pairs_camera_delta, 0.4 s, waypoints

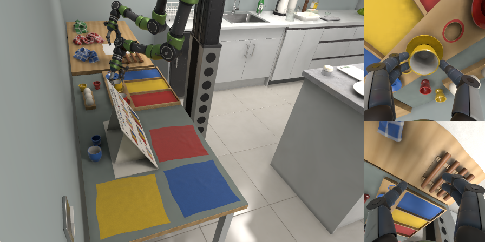R -502 -587 1908, -7 80 59, 48 -49 72, 70, tips 0 -44 146, 12 43 147, -12 43 147. L -409 -245 1623, -11 79 61, -40 52 -75, 58, tips 0 38 145, 12 -38 147, -12 -37 147. Base. Camera 1685, 8 -80 -60

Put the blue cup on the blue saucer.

R: position x=+0 y=+0 z=+0 rotation rx=+0.0 ry=+0.0 rz=+0.0 grip=-1 thumb thumb_x=+0 thumb_y=+0 thumb_z=+0 index index_x=+0 index_y=-1 index_z=+0 middle middle_x=+0 middle_y=+0 middle_z=+0 | L: position x=+0 y=+0 z=+0 grip=+18 thumb thumb_x=+0 thumb_y=+10 thumb_z=+0 index index_x=+0 index_y=-9 index_z=+0 middle middle_x=+0 middle_y=-9 middle_z=+0 | base forward=+0 left=+0 turn_left=+0.0
